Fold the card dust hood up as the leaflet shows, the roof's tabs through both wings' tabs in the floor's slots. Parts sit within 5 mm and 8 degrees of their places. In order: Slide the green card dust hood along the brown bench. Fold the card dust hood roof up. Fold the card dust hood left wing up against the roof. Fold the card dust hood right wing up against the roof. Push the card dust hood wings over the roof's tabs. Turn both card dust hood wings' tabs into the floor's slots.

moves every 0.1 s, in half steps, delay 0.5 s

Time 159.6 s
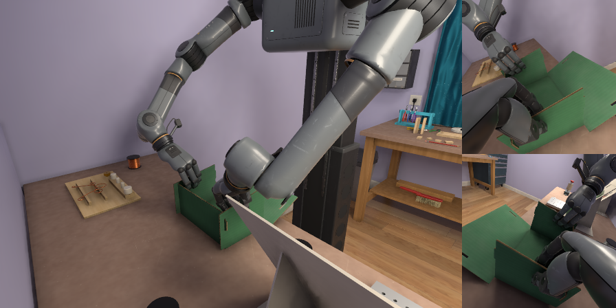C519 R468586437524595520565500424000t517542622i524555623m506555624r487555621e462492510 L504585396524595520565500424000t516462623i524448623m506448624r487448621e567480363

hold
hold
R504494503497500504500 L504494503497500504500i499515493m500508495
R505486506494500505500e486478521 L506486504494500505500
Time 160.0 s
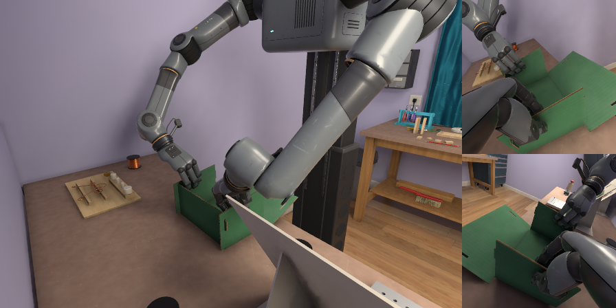C519 R468586437524595520565500424000t517542622i524555623m506555624r487555621e458486507 L504586396524595520565500424000t516462622i524448623m506448624r487448621e567480363

R506480508491502509500e483472529 L509480504493500508500
R507478510492502511500 L510480506491500509500
R509476509490500512500 L512478505490498512500
R509474509488500513500 L512476505488498513500
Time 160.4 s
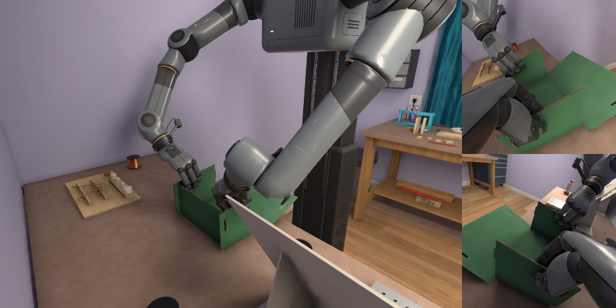C519 R468586437524595520565500424000t517542622i524555623m506555624r487555621e457484506 L504585396524595520565500424000t516462622i524448623m506448624r487448621e567480363

R509472509489502514500 L511472508488500513500
R510472511488502515500 L509470509488500515500
R512470510488500515500 L511470508488500515500
R514470511486500516500 L513468509486498516500t506468484r501509495
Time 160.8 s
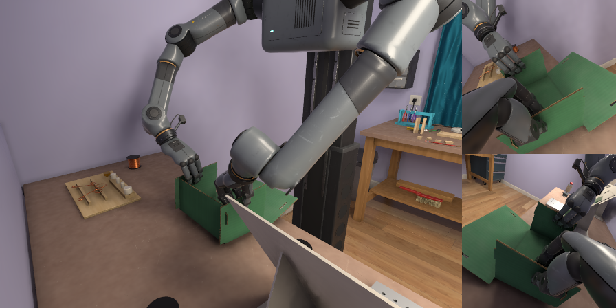C519 R469582439518597514565499424000t517542622i524555623m506555624r487556621e454479511 L505582397518597515564500423000t516461622i524448623m506448623r487448621e570475360

R515468508486502516500 L515466508486498516500
R515468508487502518500 L513466509487500518500
R516468510485500519500 L513468509485500519500
R519468511483500520500 L514470511485500519500
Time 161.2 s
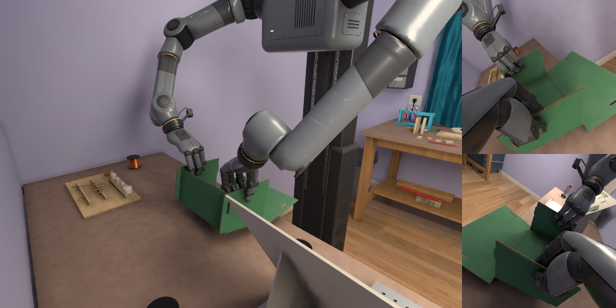C519 R471576440508600506565499424000t517542622i524555623m506556624r487556621e452473519 L507576398508599506564500423000t516461622i524448623m506448623r487448621e577469357

R517468511483502520500 L514472511485500519500
R517468511485502519500 L514472511483500520500
R517470511485500519500 L515472512483500520500
R516472510483500520500t506530484i499483492r500496498 L515472512483500520500
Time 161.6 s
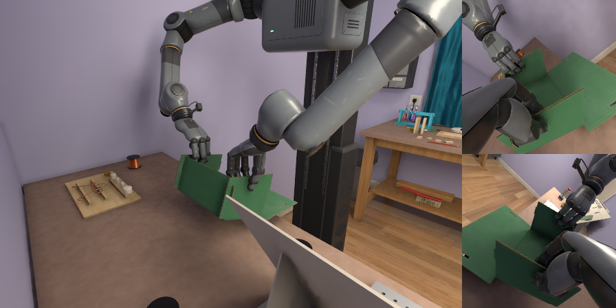C519 R473570442495600495564500423000t517542622i524555623m506556624r487556621e451466526 L509569399495600496564500423000t516461622i524448623m506448623r487448621e583462355

R516476510483502520500 L516474510484498522500
R516478510483502520500 L513474509484500522500
R517480511483500520500 L516478510485500519500
R517482511483500520500 L514480511483500520500
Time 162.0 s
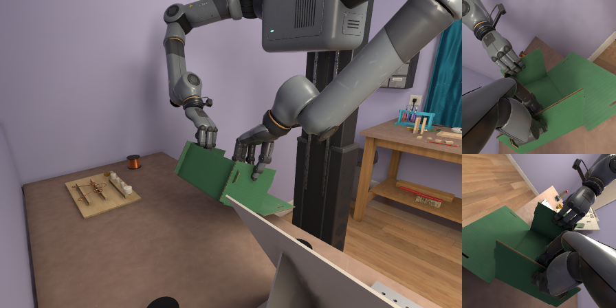C519 R477563444480597483564500423000t517542622i524555623m506555624r487556621e450459531 L512563401481597483564499423000t516461623i524448623m506448623r487448621e587456354

R514484511485502519500e505510518 L514484511484500522500e529514503
R513488512485502519500e510522529 L513486512486500521500e530520502
R514490511485500519500e512530532 L513488509485498519500e522520504
R516490510485500519500e514532531 L513490509485498519500e521524505
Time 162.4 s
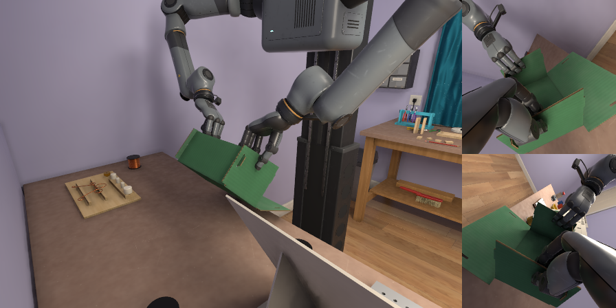C519 R479557445466590471564499423000t517542622i524555623m506555624r487556621e449451530 L514557403466590472564500423000t517462623i524448623m506448623r487448621e589451353

R513492509485502519500e515532528 L513494509485500519500e524526503
R512496510485502519500e512530519 L513496509487500518500e518526504
R513498509486500516500 L513498509489500517500
R513500507488500515500 L511498508489500517500
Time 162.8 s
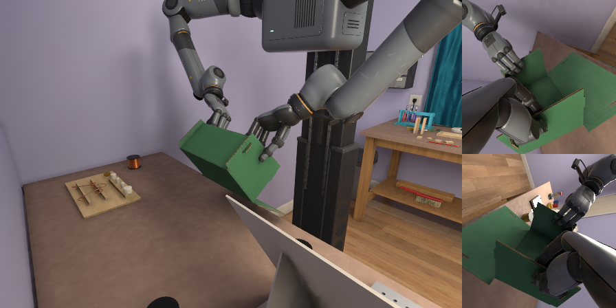C519 R482553447454580461563499423000t517542622i524555623m506555624r487556621e450452534 L517553405454580462563500422000t517461623i524448623m506448623r487448621e594452354

R510500506489502514500 L510500506488500515500
R509500504489502514500 L507502505489500514500
R510502506490500512500 L507502505491500513500
R510502506490500512500 L507502505492500511500
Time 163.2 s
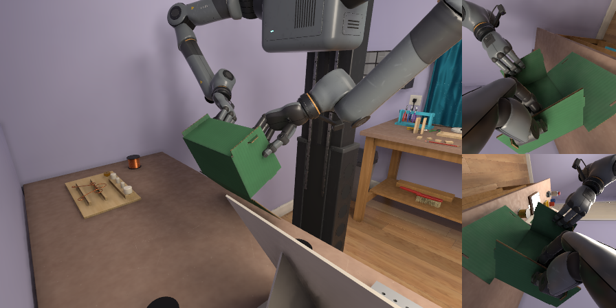C519 R485551449443568453563500423000t517542622i524555623m506556624r487556621e453458539 L519551406444568454563499422000t517461623i524448624m506448623r487448621e598457355

R510502506491500509500 L506502504494498510500
R507502505493500508500 L505500502496498509500
L504500503496500506500
hold
